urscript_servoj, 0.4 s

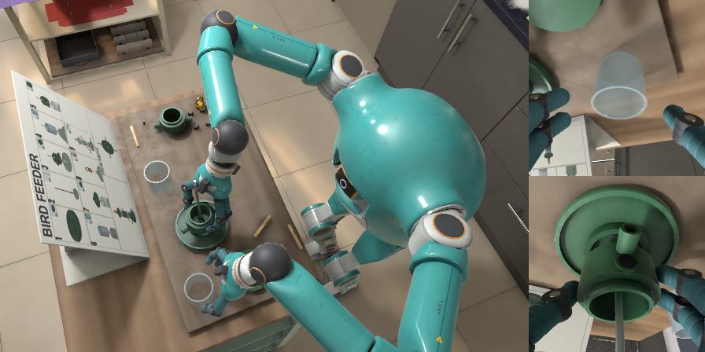R joints 127 61 -79 114 86 -72 -35, 530 -40 77, 40 22 -89, -49 87 0, 61, tips 0 -38 145, 12 40 147, -12 39 147. L joints 123 74 -74 111 -89 73 129, 560 130 104, 41 -23 -88, 48 88 0, 82, tips 0 50 146, 12 -49 147, -12 -49 147. Torso joints 380. Base. Camera 597 357 1019, -23 -41 -88, -93 37 7
servoj([2.2176, 1.0671, -1.3793, 1.9847, 1.5005, -1.2549, -0.6169]) # right
rq_move(132) # right
set_thumb([0.000, -0.038, 0.145]) # right
set_index([0.012, 0.040, 0.147]) # right
set_middle([-0.012, 0.039, 0.147]) # right
servoj([2.1381, 1.2909, -1.2866, 1.9377, -1.5454, 1.2662, 2.2516]) # left
rq_move(90) # left
set_thumb([0.000, 0.050, 0.146]) # left
set_index([0.012, -0.049, 0.147]) # left
set_middle([-0.012, -0.049, 0.147]) # left
set_torso([0.380])
set_base([0.000, 0.000, 0.0000])

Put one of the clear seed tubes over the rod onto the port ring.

servoj([2.1944, 1.0594, -1.3916, 1.9959, 1.4722, -1.2457, -0.6031]) # right
rq_move(162) # right
set_thumb([0.000, -0.029, 0.144]) # right
set_index([0.012, 0.038, 0.147]) # right
set_middle([-0.012, 0.025, 0.145]) # right
servoj([2.0646, 1.2350, -1.3182, 1.8987, -1.6336, 1.2018, 2.2656]) # left
rq_move(89) # left
set_base([0.000, 0.000, -0.0001])
